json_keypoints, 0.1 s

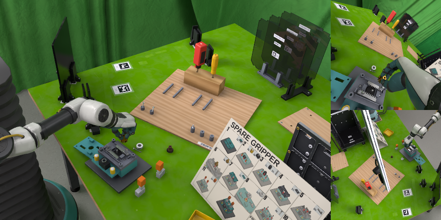R 387 -414 152, 5 1 -100, 99 11 5, 3, tips 15 38 124, 24 56 125, 6 55 125, -10 43 56, -22 42 51. Base. Camera -91 -1220 1088, 48 58 -66, 78 -62 3
{"arm": {"points": [381.0, -415.6, 272.3, 375.2, -415.8, 151.9, 398.0, -413.2, 153.0], "thumb": [15.3, 37.5, 123.8], "index": [24.3, 55.7, 125.3], "middle": [5.9, 55.4, 125.2], "ring": [-10.5, 43.3, 55.6], "little": [-22.0, 41.6, 50.6]}, "base": [0.0, 0.0, 0.000]}

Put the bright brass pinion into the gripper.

{"arm": {"points": [352.5, -419.9, 262.1, 347.8, -419.3, 141.8, 367.7, -417.1, 142.7], "thumb": [16.9, 52.3, 118.0], "index": [22.0, 46.6, 121.7], "middle": [6.0, 48.0, 121.3], "ring": [-10.7, 43.6, 55.4], "little": [-21.5, 41.6, 50.5]}, "base": [0.1, -0.1, 0.000]}
